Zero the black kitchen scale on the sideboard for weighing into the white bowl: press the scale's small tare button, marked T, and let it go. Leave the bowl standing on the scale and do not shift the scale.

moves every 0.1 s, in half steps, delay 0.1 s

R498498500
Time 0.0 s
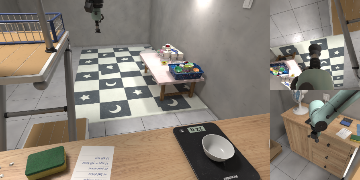C532 R461543432500600500402500480040e400434390

R508500492
R525504475500500498500
R542508458500500496500
R552510446498500494500
R561512435498500492500
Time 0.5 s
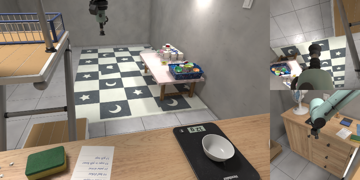C532 R470545423503600499402502480040e403436387

R567514429500500492500
R569514427498500492500
R569516427498500490500
R567518427497500488500e529528467
R567518429497500488500
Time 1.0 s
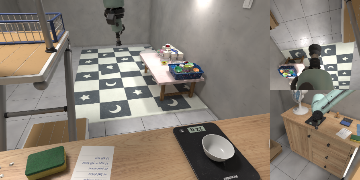C532 R489550402511599498403510480040e412444379

R567520429497500488500
R567522431497500488500
R567524431497500488500
R567526431497500488500
R569526429497500486500
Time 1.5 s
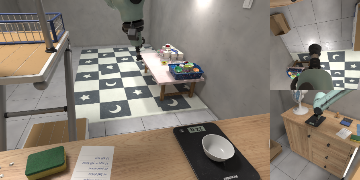C532 R509557382521598496404520479040e421455371

R567530429497500488500e533554467
R567534433497500488500e535562465
R567538433497500488500
R563542437498500490500
R562546439498500490500
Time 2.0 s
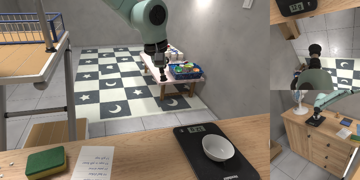C532 R529567363530595494406529479040e431473363

R560554443498500492500
R556562446500500492500
R546564458500500494500
R533560473
R521550487
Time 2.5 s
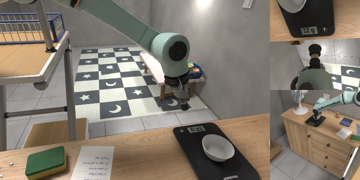C532 R543585350535594494408533479040e439498359

R512538495
R504522500
hold
R498498502
hold
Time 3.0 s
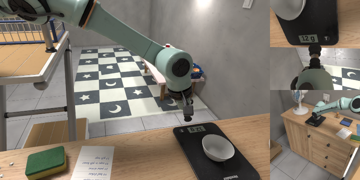C532 R545591349535593493408533479040e441505360

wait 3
R496494502
hold
R496494502
hold
hold
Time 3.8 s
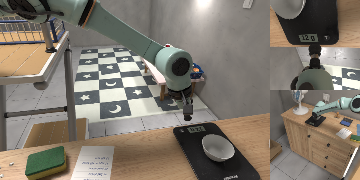C532 R545590349535593493408533479040e441504360

R498516500
R500534500
R500540502
R500540502
R498532502
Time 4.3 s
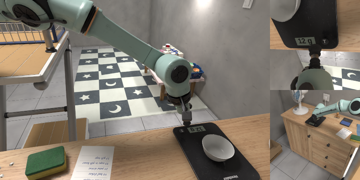C532 R545598349535593494408533479040e442512361

R498524502e500522496
R498518502
R498516500
R498512502
R496512502
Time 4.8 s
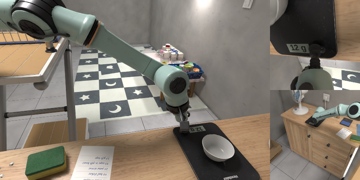C532 R545605349535593493408533479040e442517361

hold
hold
hold
hold
R498494502
R498484502
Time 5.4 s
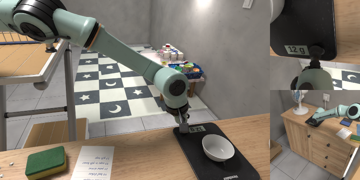C532 R545605349535593493408533479040e442517361

R498472502
R498464502
R496454500
R492446500
R488432503
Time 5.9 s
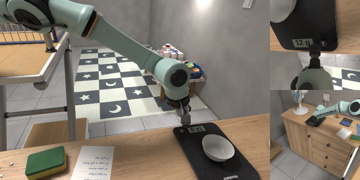C532 R545595349535593493408533479040e441508360

R482424505
R476420505
R468422509e475420487
R464432510
R464444508
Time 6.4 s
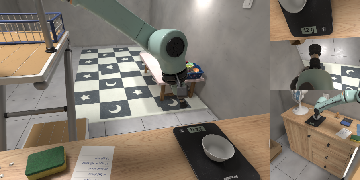C532 R538575350536593493408533479040e435486357

R468456507
R474468505
R486482503
hold
hold
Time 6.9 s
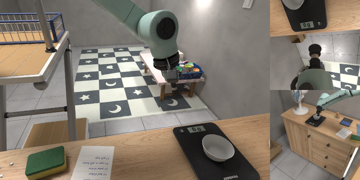C532 R533569351535593493408533479040e431477357

hold
hold
hold
hold
hold
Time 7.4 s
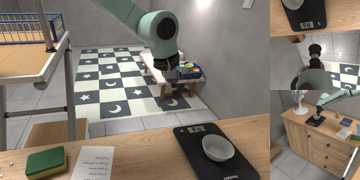C532 R533569351535593493408533479040e431477357

hold
hold
hold
hold
hold
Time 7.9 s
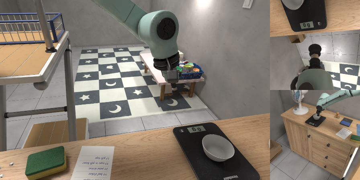C532 R533569351535593493408533479040e431477357

done
